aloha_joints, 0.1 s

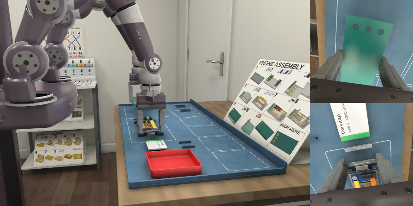R joints -12 23 29 103 0 25 -78, 409 -116 45, 0 0 -100, -100 1 0, 61. L joints 6 16 33 100 0 31 -97, 415 227 77, 0 0 -100, 100 -1 0, 75. Torso joints 660. Base. Camera 274 -927 324, 18 96 -22, 98 -18 -1
[0.105, 0.275, 0.579, 1.740, -0.004, 0.548, -1.685, 0.80, -0.206, 0.404, 0.502, 1.797, 0.003, 0.439, -1.356, 0.65, 0.660, 0.000, 0.000, 0.000]

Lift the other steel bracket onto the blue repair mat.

[0.104, 0.275, 0.579, 1.741, -0.005, 0.548, -1.685, 0.69, -0.205, 0.443, 0.521, 1.779, -0.007, 0.398, -1.347, 0.54, 0.660, 0.000, 0.000, 0.000]
